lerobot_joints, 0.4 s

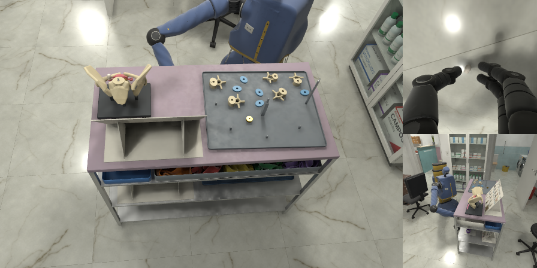R joints 78 30 -116 93 -65 -16 134, 699 -195 66, 0 -13 -99, 94 34 -5, 34, tips 0 -29 177, 15 27 178, -15 27 178. Torso joints 163. Base. Camera 1729 606 2159, -44 -25 -86, -59 81 6
{"j1.pos": 78.2, "j2.pos": 29.6, "j3.pos": -116.2, "j4.pos": 93.0, "j5.pos": -65.5, "j6.pos": -15.7, "j7.pos": 133.9, "grip.pos": 22, "thumb_x.pos": 0.0, "thumb_y.pos": -29.3, "thumb_z.pos": 176.6, "index_x.pos": 15.2, "index_y.pos": 26.9, "index_z.pos": 178.2, "middle_x.pos": -15.2, "middle_y.pos": 27.3, "middle_z.pos": 178.4, "t1.pos": 162.7, "forward.pos": 0.0, "left.pos": 0.0, "turn_left.pos": 0.0}

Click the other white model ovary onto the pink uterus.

{"j1.pos": 77.5, "j2.pos": 29.4, "j3.pos": -116.5, "j4.pos": 92.2, "j5.pos": -64.7, "j6.pos": -16.1, "j7.pos": 131.9, "grip.pos": 19, "thumb_x.pos": 0.0, "thumb_y.pos": -25.3, "thumb_z.pos": 175.6, "index_x.pos": 15.2, "index_y.pos": 23.9, "index_z.pos": 177.2, "middle_x.pos": -15.2, "middle_y.pos": 23.3, "middle_z.pos": 177.4, "t1.pos": 162.7, "forward.pos": 0.0, "left.pos": 0.0, "turn_left.pos": 0.0}
